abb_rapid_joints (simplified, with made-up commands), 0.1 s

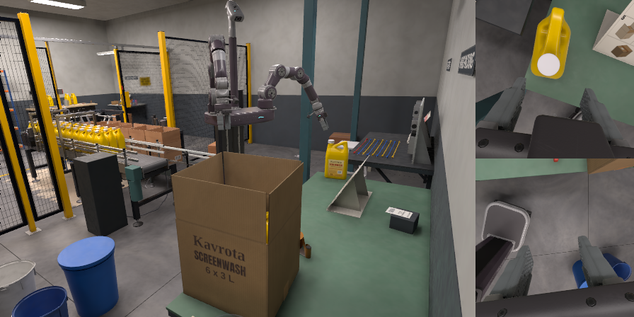R joints 22 2 20 127 1 24 126, 335 -298 543, 13 -5 -99, 50 -86 11, 60. L joints 86 32 51 62 45 27 -90, 163 671 396, 34 23 -91, 58 -82 1, 75. Torso joints 980. Base. Camera 1628 -989 806, -82 49 -29, 52 85 -3
T_ROB_R: MoveAbsJ [22.2,1.5,20.1,126.9,0.7,23.7,126.5], v10, fine, tool0;
T_ROB_R: g_MoveTo 60.5;
T_ROB_L: MoveAbsJ [86.4,32.0,51.0,61.8,45.1,27.1,-90.2], v10, fine, tool0;
T_ROB_L: g_MoveTo 74.7;
Set_torso [979.6];
Set_base [0.0,0.0,0.0];

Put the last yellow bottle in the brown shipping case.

T_ROB_R: MoveAbsJ [22.3,1.7,20.1,126.7,0.7,23.6,126.3], v10, fine, tool0;
T_ROB_L: MoveAbsJ [87.5,33.2,52.6,58.8,48.1,27.3,-94.8], v150, fine, tool0;
